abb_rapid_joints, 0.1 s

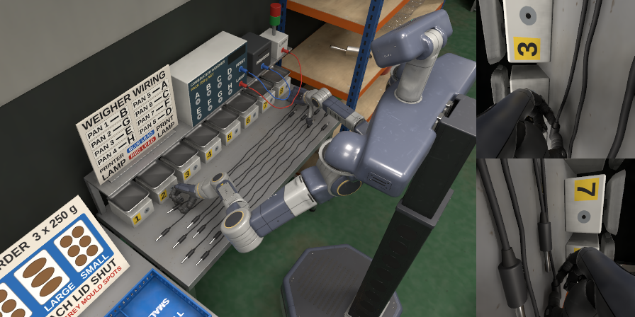R joints 43 16 -29 77 -7 -36 -42, 564 -427 2, 23 -67 -70, 95 32 1, 4, tips 17 33 106, 18 61 108, 6 43 74, -10 40 66, -22 39 60. L joints 53 61 -113 75 -2 -51 41, 589 359 2, 22 67 -71, -95 30 0, 5, tips 17 -33 106, 18 -61 108, 6 -44 74, -10 -40 66, -21 -39 59. Torso joints 589. Base. Camera -145 917 1236, 42 -53 -74, -79 -62 -1
T_ROB_R: MoveAbsJ [42.6,15.6,-28.8,76.7,-7.1,-35.5,-41.5], vmax, fine, tool0;
T_ROB_R: g_MoveTo 4.4;
T_ROB_R: Set_thumb [17.0,32.9,106.2];
T_ROB_R: Set_index [17.9,61.3,107.7];
T_ROB_R: Set_middle [6.3,43.3,74.5];
T_ROB_R: Set_ring [-10.0,39.9,66.5];
T_ROB_R: Set_little [-21.6,39.1,60.1];
T_ROB_L: MoveAbsJ [52.8,60.8,-113.2,74.8,-2.0,-51.1,40.9], vmax, fine, tool0;
T_ROB_L: g_MoveTo 4.6;
T_ROB_L: Set_thumb [16.9,-32.7,106.3];
T_ROB_L: Set_index [17.9,-61.2,107.7];
T_ROB_L: Set_middle [6.3,-43.5,73.7];
T_ROB_L: Set_ring [-9.7,-40.2,65.7];
T_ROB_L: Set_little [-21.4,-39.2,59.1];
Set_torso [589.0];
Set_base [0.0,0.0,0.0];

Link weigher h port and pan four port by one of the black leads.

T_ROB_R: MoveAbsJ [42.6,15.6,-28.8,76.7,-6.9,-35.9,-41.7], vmax, fine, tool0;
T_ROB_R: g_MoveTo 1.0;
T_ROB_R: Set_thumb [17.6,34.2,106.1];
T_ROB_R: Set_index [18.8,56.9,107.7];
T_ROB_R: Set_middle [6.4,43.5,74.4];
T_ROB_R: Set_ring [-10.3,39.9,66.1];
T_ROB_R: Set_little [-21.5,38.9,59.7];
T_ROB_L: MoveAbsJ [53.0,60.7,-113.5,74.8,-1.9,-51.0,40.7], vmax, fine, tool0;
T_ROB_L: g_MoveTo 0.5;
T_ROB_L: Set_thumb [17.7,-34.5,106.3];
T_ROB_L: Set_index [18.9,-56.8,107.7];
T_ROB_L: Set_middle [6.2,-43.9,73.7];
T_ROB_L: Set_ring [-9.8,-40.2,65.8];
T_ROB_L: Set_little [-21.3,-39.2,59.4];
Set_base [0.1,0.0,0.0];
